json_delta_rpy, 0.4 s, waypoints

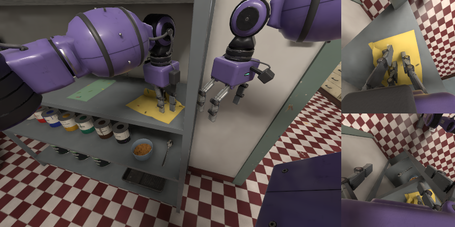R 435 -362 971, 0 0 -100, 0 100 0, 128. L 580 -216 944, 1 -3 -100, -40 91 -4, 19. Camera 214 -42 1231, 68 -38 -62, -48 -87 0

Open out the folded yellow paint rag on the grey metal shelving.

{"right": {"position": {"x": 0.4, "y": -0.1, "z": -0.5}, "rotation": {"roll": 0.1, "pitch": 0.0, "yaw": 0.0}}, "left": {"position": {"x": 0.3, "y": -0.3, "z": -4.5}, "rotation": {"roll": -0.2, "pitch": -0.3, "yaw": 0.0}, "grip": 0.19}}
